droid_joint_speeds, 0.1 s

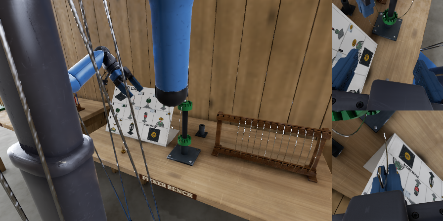R joints -25 6 102 0 -108 154, 433 -51 988, 0 0 -100, -78 63 0, 5. L joints 4 -14 125 44 -104 -75, 354 83 1056, 6 -67 -74, -100 -9 0, 94. Torso joints 841. Base. Camera -331 -381 1309, 84 38 -40, 40 -92 -3

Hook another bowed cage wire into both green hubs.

[0.28, 0.06, -0.10, -0.04, 0.01, 0.19, 1.00, 0.01, 0.00, 0.00, 0.00, 0.00, 0.00, 0.00, 0.000, 0.000, 0.000, 0.00]
